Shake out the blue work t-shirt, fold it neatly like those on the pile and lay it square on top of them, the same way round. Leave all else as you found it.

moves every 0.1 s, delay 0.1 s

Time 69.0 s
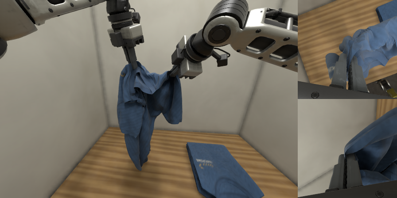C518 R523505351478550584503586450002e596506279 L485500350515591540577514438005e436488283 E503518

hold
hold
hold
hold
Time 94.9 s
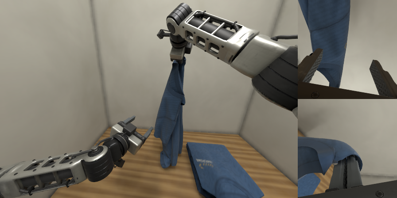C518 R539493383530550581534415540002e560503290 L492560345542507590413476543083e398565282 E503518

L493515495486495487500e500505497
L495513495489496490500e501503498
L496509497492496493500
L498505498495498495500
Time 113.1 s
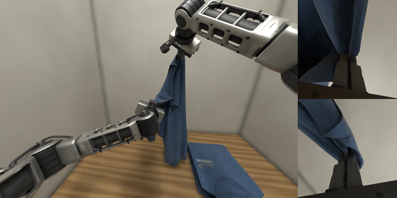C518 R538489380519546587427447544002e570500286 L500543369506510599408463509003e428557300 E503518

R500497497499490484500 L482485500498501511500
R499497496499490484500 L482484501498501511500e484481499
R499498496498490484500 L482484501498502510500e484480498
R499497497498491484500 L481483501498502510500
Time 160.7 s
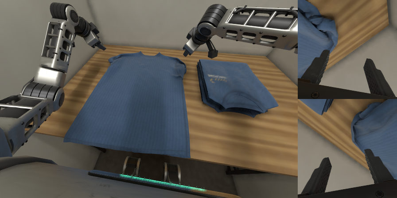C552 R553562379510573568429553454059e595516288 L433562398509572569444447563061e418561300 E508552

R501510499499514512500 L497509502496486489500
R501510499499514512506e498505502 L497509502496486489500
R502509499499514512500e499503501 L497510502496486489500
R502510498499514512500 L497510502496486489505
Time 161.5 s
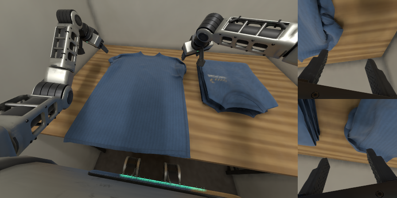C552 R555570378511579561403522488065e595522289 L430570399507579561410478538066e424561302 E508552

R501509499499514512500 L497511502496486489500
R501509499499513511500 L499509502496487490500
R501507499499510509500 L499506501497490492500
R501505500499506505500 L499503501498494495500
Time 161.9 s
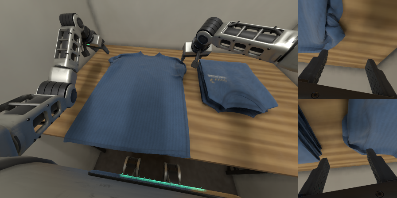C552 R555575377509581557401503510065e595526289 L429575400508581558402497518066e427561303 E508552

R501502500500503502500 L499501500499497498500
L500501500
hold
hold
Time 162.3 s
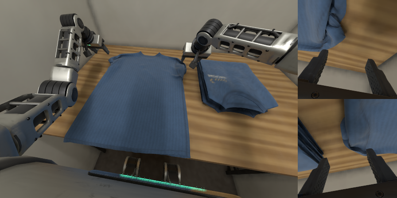C552 R556576377508582557401500514065e595527289 L429576400508582557401500513066e427561304 E508552

R503503503500500500497 L502502501500500500503
R505506506500500500488 L505505503500500500494
R506511510 L508509505
R507515512500499500491 L509512506500500500495
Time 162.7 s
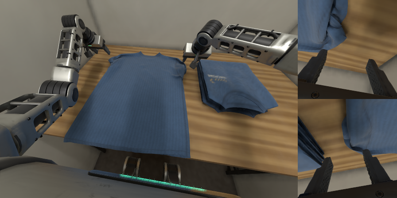C552 R557577379508582557401500514053e594528290 L431577401508582557401500514060e428561304 E508552

R506518511 L508515505
R505518510500500500496 L507516505
R503519509 L505518505
R502520508e491506505 L503519505
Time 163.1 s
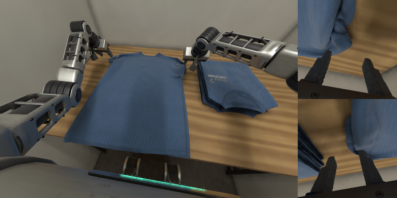C552 R559584383508582557401500514040e592531291 L434583403508582557401500513055e430562304 E508552

R501522507 L501520505
R500520506 L501520504500500500503
R500516503 L501515503
R501510501 L500510501500500500495
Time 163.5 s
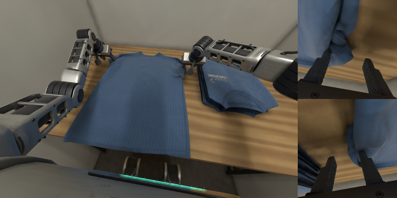C552 R560593387508582557401500514040e588535292 L435591405508582557401500514058e432562304 E508552

L500505501
hold
hold
hold
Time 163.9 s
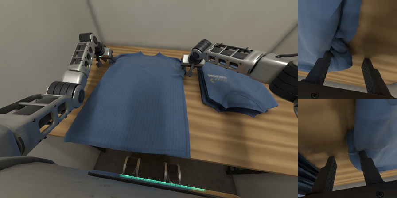C552 R560594387508582557401500513040e588536292 L435593406508582557401500514053e432562304 E508552

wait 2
R500503499500500500492 L500500500500500500489
R500503500500500500484 L500501500500500500479
R500503500
R500503500499501499492 L501501501500500500490
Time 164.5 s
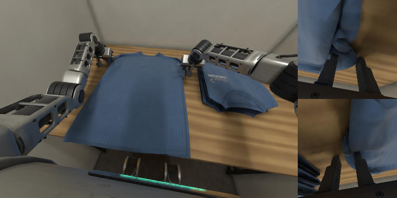C552 R560594387507581558401499513024e588536292 L435593406508582557401500514032e432563304 E508552

R500503499
R500503499499500500493 L502500500500500500490
hold
R500503500499500499495 L501500500500500500494
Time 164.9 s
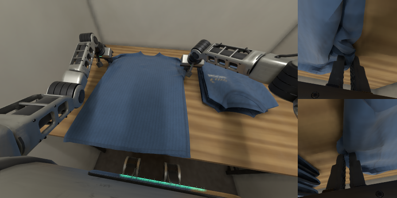C552 R559594387507582557401499514008e588536292 L435593406508582557401500514012e432563304 E508552

L500500500500500500494
R500503500 L500501500
hold
hold
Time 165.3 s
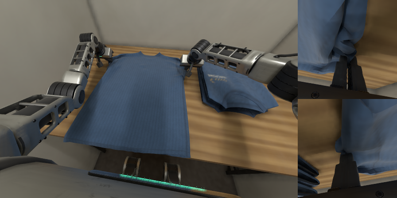C552 R559594387508582557401500514000e587536293 L435593406508582557401500514004e432563304 E508552

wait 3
R500499499 L498498501
R500494499500500500507 L495495501
R500488500 L491491501
R500484501500500501518 L488488501
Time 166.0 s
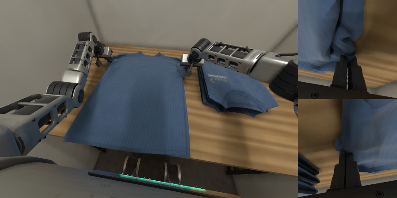C552 R559592387508582557401500514004e588535292 L433591406508582557401500514004e431562304 E508552

R499488499500500503500 L486487503
R500493496500500505517 L485488504
R500497492501500507500 L485489505
R500499490501500509510 L485489506
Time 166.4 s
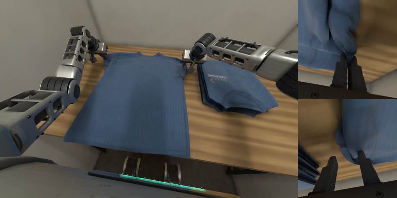C552 R559588386504582557401495514035e590534292 L428587407508582557401500514004e429559305 E508552

R500502492501500508500 L485488505
R500506496501500506500 L485488504
R500512498 L488490503
R501515499 L491491502
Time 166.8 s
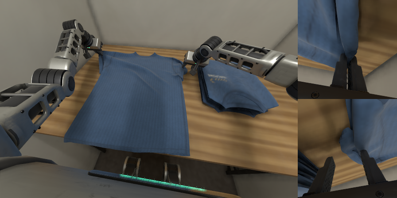C552 R559591383495581559402484513045e596536288 L421582409508582557401500514004e427551308 E508552

R501514500 L494494500
R499509500 L497496500
R499505500 L499499500
hold
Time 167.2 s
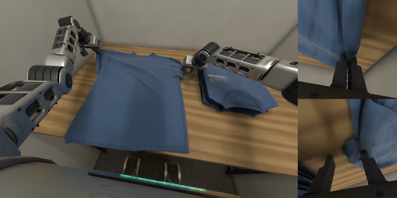C552 R559595383495581559402485513045e595538288 L420580409508582557401500514004e426550308 E508552

hold
hold
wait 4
R500502500500500500491
R499502500500500500482
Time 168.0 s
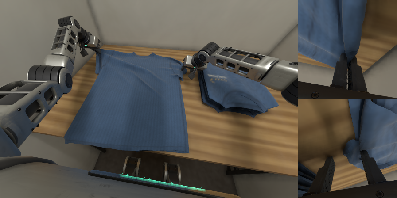C552 R559594383496581559402485513043e595538288 L420580409508582557401500514004e426550308 E508552

R498503500
R499502501500500500491
R498502501
R499502501500500500491
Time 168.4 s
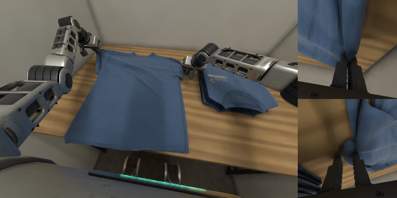C552 R558595383495581559402485514018e595539288 L420580409508582557401500514004e426550308 E508552

hold
R499503500499500500495
hold
R499504500e499497500
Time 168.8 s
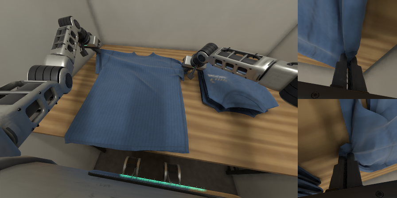C552 R558595383495581559402484513002e594539288 L420580409508582557401500514004e426550308 E508552

hold
hold
hold
hold
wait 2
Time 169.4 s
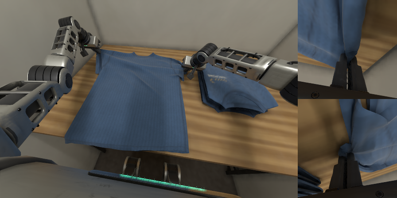C552 R557595383495581559402484513002e594538289 L420580409508582557401500514004e426550308 E508552

R499499500 L501499501
R500495500 L502498501
R501489501500500500500 L505496501
R504483501 L507495501
R505480501 L509495501
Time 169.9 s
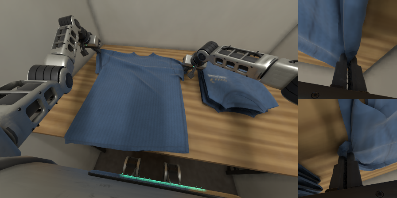C552 R558592383495581559402484514002e595536288 L421579410508582557401500514004e427550309 E508552

R507481502 L509496501
R509482503499500498500 L511496500
R511483503499500495500 L512497500
R512484503499500494500 L512498500
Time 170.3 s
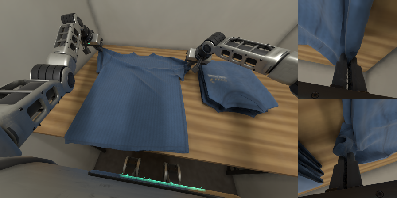C552 R561584384497581558402486514002e596532288 L425577410508582557401500514004e429550309 E508552

R514485504499500494500 L511498500
R515487504499500493500 L512498499
R515488504499501493500 L513499499
R512491503500500495500 L510500499
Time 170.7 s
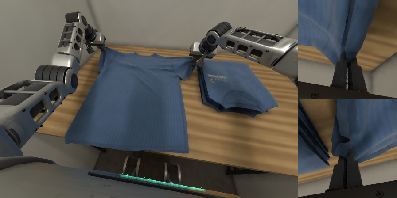C552 R567578386505582557401496514002e595529289 L430576410508582557401500514004e431551309 E508552

R509495503500500497500 L506500499
hold
R501499500
hold
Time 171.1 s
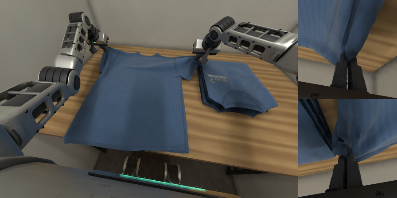C552 R570576387508582557401500514002e595528289 L433576409508582557401500514004e432552309 E508552

hold
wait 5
L501495501
L503489502
L506483502
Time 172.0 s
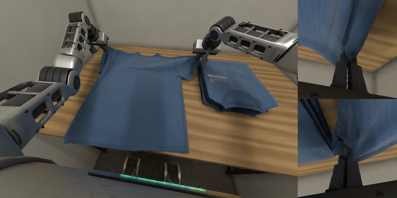C552 R570576386508582557401500514002e595528289 L433575410508582557401500514004e432550310 E508552

L509480501
L511477501502500500500
L513477501505500499500
L514479501507500499500
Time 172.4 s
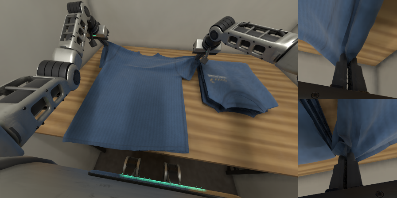C552 R570576386508582557401500514002e595528289 L437566410508581559401500514004e434548311 E508552

L515482501507500499500
L513487501506500499500
L510492501
L505496500
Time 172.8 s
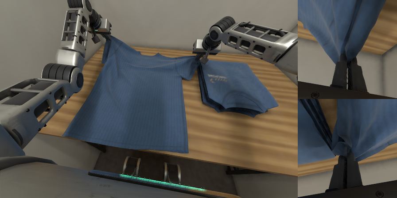C552 R570576386508582557401500514002e595528289 L442559411509575566401500513004e435551310 E508552

L501498500501500500500
hold
hold
L500500500
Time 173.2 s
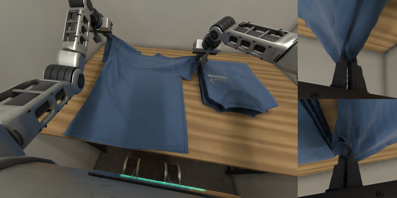C552 R570576386508582557401500514002e595528289 L443558411509574566401500513004e435551310 E508552

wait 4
L497505501
L493510501499500500500
L488516502
L485520504499500500500
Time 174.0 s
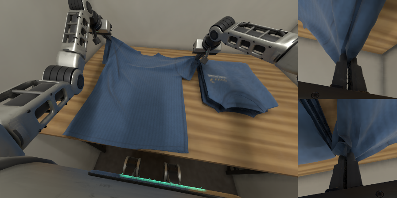C552 R570576386508582557401500514002e595528289 L440562411509575566401500513004e434552309 E508552

L485523504498500500500
L486523504
L487523503499500500500
L488524503
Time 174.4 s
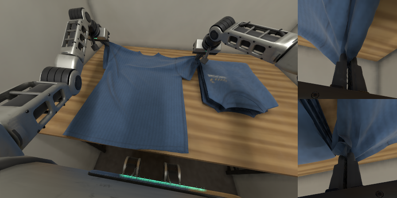C552 R570576386508582557401500514002e595528289 L435571413509576564401500513004e433552309 E508552

L491525503
L493525503
L492525502
L491522502500500501528
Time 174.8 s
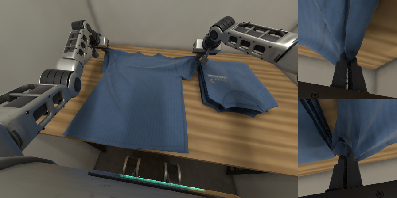C552 R570576386508582557401500514002e595528289 L431581414509576564401501514004e432554308 E508552

L491514501
L491504500500500500517
L491491497
L491481493500500500509
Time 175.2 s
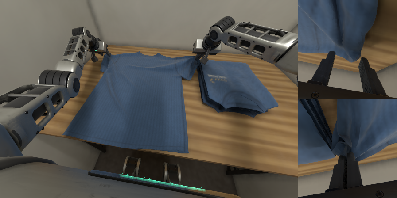C552 R570576386508582557401500514002e595528289 L427586414509576564401500514042e431554308 E508552

L492477489499500500500
L492478486498500500504
L492481484497500500500
L493483481496500501504
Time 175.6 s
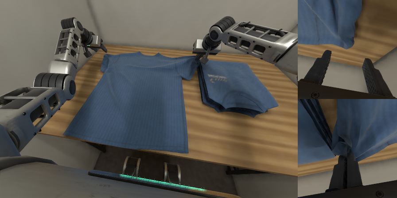C552 R570576386508582557401500514002e595528289 L423576408509578562401500514055e426556306 E508552

L492486479496500501500
L493488478496500500500
L495492482496500500500
L497495489
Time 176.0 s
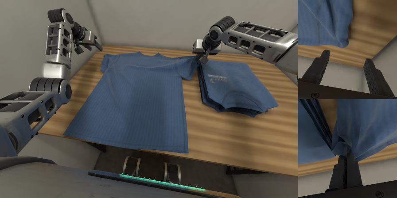C552 R570576386508582557401500514002e595528289 L421571400508581558401500513059e423558304 E508552

L498498495
hold
L500500500
hold
L502500499499500500500
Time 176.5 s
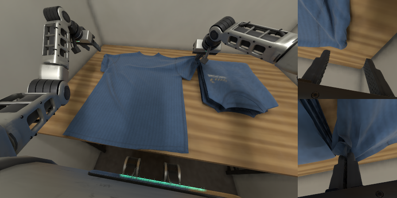C552 R570576386508582557401500514002e595528289 L420570398508582557401500514059e422559303 E508552

L507498494498500499500
L514495487497501498503
L523493479496501496500
L530493473494501495493e511512497
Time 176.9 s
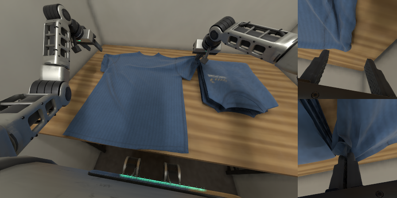C552 R570576386508582557401500514002e595528289 L426568393511584554401504514062e423561302 E508552

L533493469493501494500
L533493468493501494493
L532493468493501494500
L533494468493501494500
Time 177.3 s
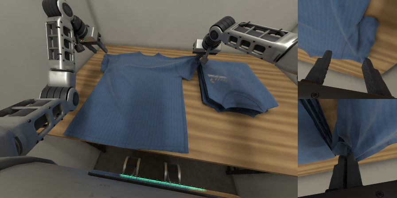C552 R570576386508582557401500514002e595528289 L439565380519587546402513515053e428566301 E508552

L533495468493501494500e505507496
L534496467493501494497e492504495
L533497466492501494500e481500494
L534498466492502494500e479497495
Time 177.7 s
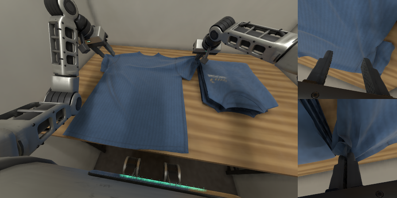C552 R570576386508582557401500514002e595528289 L454563366526589537404523514050e426568299 E508552

L534498467492502494500e483496496
L535498467493501495500e489497498
L534500467493501497500e492494501
L532501467493502500503e493491503
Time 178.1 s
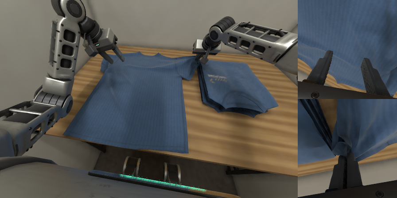C552 R570576386508582557401500514002e595528289 L468563352532591528405530513050e421566298 E508552

L531502467493502502500e496488506
L531502467493502503495e500488508
L531503466493502503500e504489509
L531503466493502503500e505488509
